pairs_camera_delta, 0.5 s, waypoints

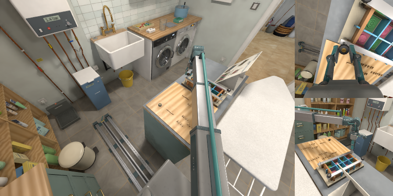R 376 -224 976, 3 54 84, 92 31 -23, 28. Base. Camera 1613, 0 -61 -79

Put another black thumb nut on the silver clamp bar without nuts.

position x=+0 y=+5 z=+8 rotation rx=-0.8 ry=-0.2 rz=-0.4 grip=-28
